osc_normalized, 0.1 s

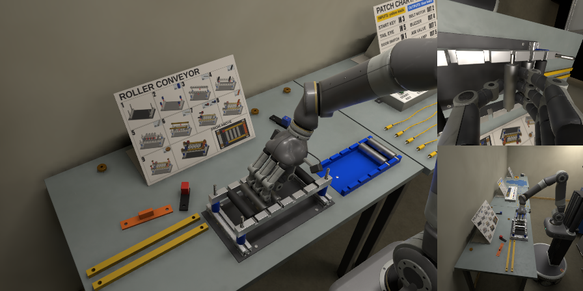R 453 94 902, 0 47 -88, -3 88 47, 18, tips 0 -22 175, 30 20 178, 0 19 178, -30 19 178. Base. Camera -20 523 1635, 64 -38 -67, -52 -85 -1

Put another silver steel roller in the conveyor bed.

[0.001, -0.008, -0.001, 0.000, 0.000, 0.000, 0.77, 0.000, -0.031, 0.013, 0.000, 0.019, 0.006, 0.000, 0.019, 0.007, 0.000, 0.019, 0.006, 0.000, 0.000, 0.000]
